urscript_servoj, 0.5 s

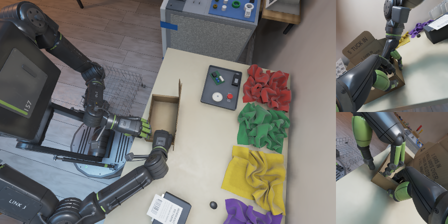R joints 54 27 -65 74 93 -62 -59, 497 -51 830, -1 9 -100, 1 100 9, 6, tips 15 36 124, 21 57 125, 4 59 125, -12 58 121, -28 60 109. L joints 16 5 -60 111 -35 -81 59, 428 -46 871, 42 -4 -91, -91 1 -42, 24, tips 15 -27 125, 22 -67 126, 4 -67 126, -12 -67 122, -27 -69 109. Torso joints 444. Base. Camera 565 -213 1615, -6 37 -93, 99 12 -1
servoj([0.9438, 0.4723, -1.1274, 1.2842, 1.6306, -1.0900, -1.0295]) # right
rq_move(238) # right
set_thumb([0.015, 0.036, 0.124]) # right
set_index([0.021, 0.057, 0.125]) # right
set_middle([0.004, 0.059, 0.125]) # right
set_ring([-0.012, 0.058, 0.121]) # right
set_little([-0.028, 0.060, 0.109]) # right
servoj([0.2855, 0.0851, -1.0524, 1.9412, -0.6150, -1.4133, 1.0214]) # left
rq_move(191) # left
set_thumb([0.015, -0.027, 0.125]) # left
set_index([0.022, -0.067, 0.126]) # left
set_middle([0.004, -0.067, 0.126]) # left
set_ring([-0.012, -0.067, 0.122]) # left
set_little([-0.027, -0.069, 0.109]) # left
set_torso([0.444])
set_base([0.000, 0.000, 0.0000])

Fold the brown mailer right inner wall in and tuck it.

servoj([0.9417, 0.4689, -1.1276, 1.2792, 1.6343, -1.0917, -1.0340]) # right
rq_move(255) # right
set_thumb([0.018, 0.054, 0.117]) # right
set_index([0.020, 0.047, 0.121]) # right
set_middle([0.004, 0.055, 0.123]) # right
set_ring([-0.012, 0.056, 0.120]) # right
servoj([0.2840, 0.0862, -1.0462, 1.9073, -0.5869, -1.4099, 1.0191]) # left
rq_move(120) # left
set_thumb([0.015, -0.014, 0.125]) # left
set_index([0.021, -0.082, 0.126]) # left
set_middle([0.004, -0.080, 0.126]) # left
set_ring([-0.012, -0.079, 0.122]) # left
set_little([-0.027, -0.082, 0.109]) # left
set_base([0.000, 0.000, 0.0002])
